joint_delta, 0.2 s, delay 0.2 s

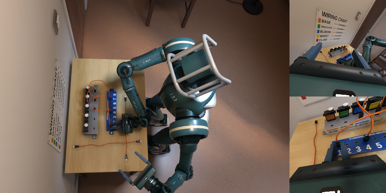R joints 74 -12 -121 97 21 -99 -54, 399 101 37, 85 0 -53, -1 -100 0, 19. L joints -10 25 58 130 -70 85 -31, 329 341 298, 71 -70 -11, -69 -71 11, 98. Torso joints 334. Base. Camera 423 465 1505, -14 -35 -93, -99 5 13

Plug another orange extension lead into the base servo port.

R502497509524506476504500 L577370347361539434419442 B500500500
